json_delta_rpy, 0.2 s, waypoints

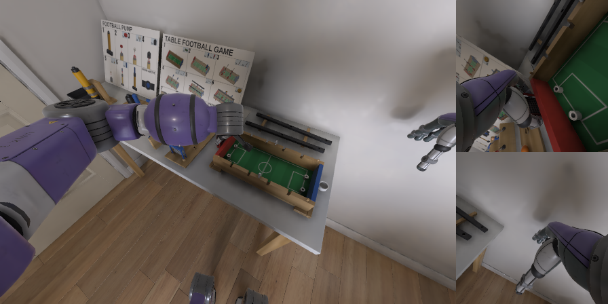R 539 -396 934, 0 0 -100, 96 -27 0, 96, tips 15 -12 123, 21 106 124, 4 106 125, -13 107 122. L 566 140 822, 9 46 -88, -98 21 1, 32, tips 15 -13 124, 15 -78 125, 7 -44 71, -10 -40 63. Base. Head 14 52. Camera 179 19 1236, 60 15 -78, 25 -97 0

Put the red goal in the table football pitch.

{"right": {"position": {"x": -0.1, "y": 0.0, "z": -0.2}, "rotation": {"roll": -0.1, "pitch": 0.0, "yaw": 0.1}, "thumb": {"thumb_x": -0.1, "thumb_y": 0.1, "thumb_z": 0.0}, "index": {"index_x": 0.0, "index_y": -0.1, "index_z": 0.0}, "middle": {"middle_x": 0.0, "middle_y": -0.1, "middle_z": 0.0}, "ring": {"ring_x": 0.0, "ring_y": -0.1, "ring_z": 0.0}}, "left": {"position": {"x": 0.0, "y": 0.0, "z": 6.0}, "grip": 0.18, "thumb": {"thumb_x": 0.0, "thumb_y": -7.0, "thumb_z": 0.0}, "index": {"index_x": 0.7, "index_y": 7.5, "index_z": -0.9}, "middle": {"middle_x": 0.0, "middle_y": 0.0, "middle_z": -2.3}, "ring": {"ring_x": 0.0, "ring_y": -0.4, "ring_z": -1.5}}, "base": {"forward": 0.0, "left": 0.2, "turn_left": 0.0}}
